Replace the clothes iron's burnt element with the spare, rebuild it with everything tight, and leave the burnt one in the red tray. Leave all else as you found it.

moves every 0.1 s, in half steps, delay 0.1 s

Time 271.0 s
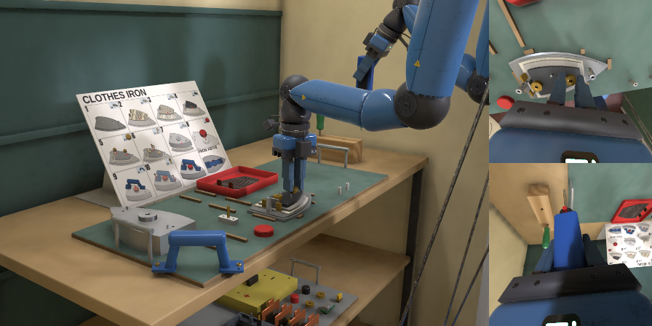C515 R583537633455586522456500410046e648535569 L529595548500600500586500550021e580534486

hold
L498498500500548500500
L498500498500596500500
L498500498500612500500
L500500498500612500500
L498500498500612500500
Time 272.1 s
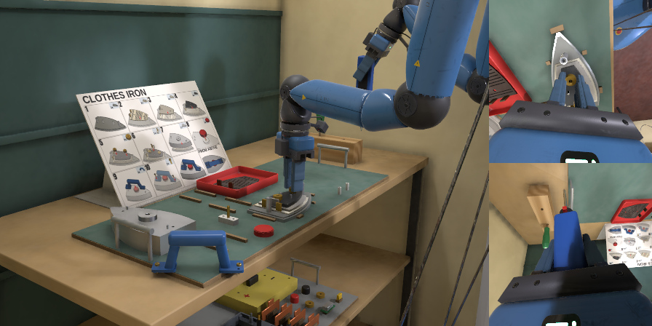C515 R583537633455586522456500410046e648535569 L529595548500600500526500403021e580534486

L500500498500612500500
L500500498500612500500
L500500498500610500500
L498500498500610500500
L498500498500612500500
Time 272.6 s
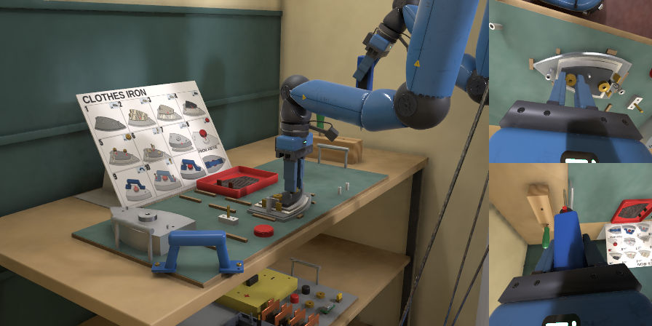C515 R583537633455586522456500410046e647535569 L529595548500600500428500430021e580534486

L498500498500612500500
L500498498500610500500
L500498498500610500500
L498498498500612500500
L498498498500612500500
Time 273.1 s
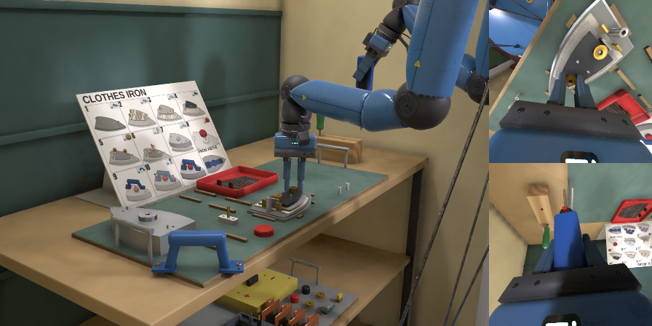C515 R582537633455587522456500410046e648535569 L529595548500600500404500529021e580534486

L498498498500610500500
L498498498500610500500
L500498498500612500500
L500500498500612500500
L498500498500610500500
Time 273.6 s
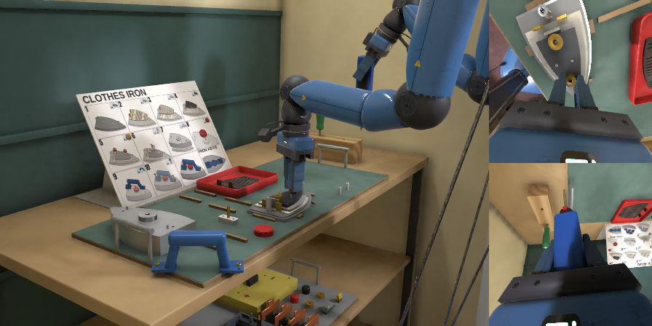C515 R582537633455587522456500410046e648534569 L529595548500600500479500598021e580534486

L498500498500610500500
L498500498500612502500
L498500498500604502515
L498500498500564500507
hold
